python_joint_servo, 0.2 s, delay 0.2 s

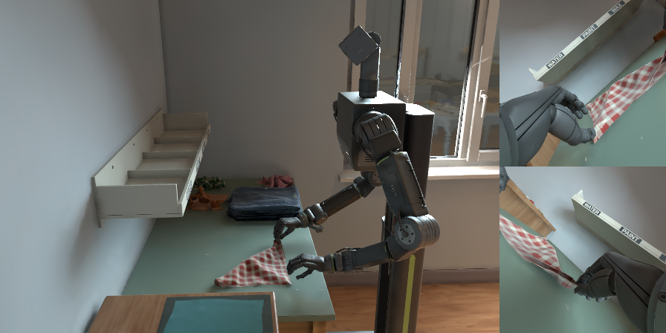R joints -30 4 -7 92 -38 21 33, 352 -112 32, 62 24 -75, 69 28 67, 0, tips 12 36 105, 17 43 106, 4 38 105, -10 38 102, -23 40 92. L joints -22 39 -48 97 -103 -47 130, 312 166 43, 66 -12 -74, -73 13 -67, 26, tips 13 -20 105, 17 -58 105, 3 -59 105, -11 -59 102, -23 -61 92. Torso joints 844. Base. Camera 453 1501 867, 0 -95 -31, -100 0 -2
right.servo_j([-0.524, 0.073, -0.128, 1.601, -0.661, 0.371, 0.577])
right.gripper.move(0.000)
right.move_thumb(0.012, 0.036, 0.105)
right.move_index(0.017, 0.043, 0.106)
right.move_middle(0.004, 0.038, 0.105)
right.move_ring(-0.010, 0.038, 0.102)
right.move_little(-0.023, 0.040, 0.092)
left.servo_j([-0.381, 0.679, -0.839, 1.699, -1.801, -0.813, 2.262])
left.gripper.move(0.026)
left.move_thumb(0.013, -0.020, 0.105)
left.move_index(0.017, -0.058, 0.105)
left.move_middle(0.003, -0.059, 0.105)
left.move_ring(-0.011, -0.059, 0.102)
left.move_little(-0.023, -0.061, 0.092)
torso.move(0.844)
base.move(0.000, 0.000, 0.000)

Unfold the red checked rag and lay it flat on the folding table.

right.move_thumb(0.014, 0.053, 0.099)
right.move_index(0.016, 0.032, 0.101)
right.move_middle(0.004, 0.035, 0.103)
right.move_ring(-0.010, 0.039, 0.102)
left.servo_j([-0.365, 0.678, -0.862, 1.736, -1.799, -0.750, 2.215])
left.gripper.move(0.030)
left.move_thumb(0.013, -0.018, 0.105)
left.move_index(0.017, -0.060, 0.105)
left.move_middle(0.003, -0.061, 0.105)
left.move_ring(-0.011, -0.061, 0.102)
left.move_little(-0.023, -0.063, 0.092)
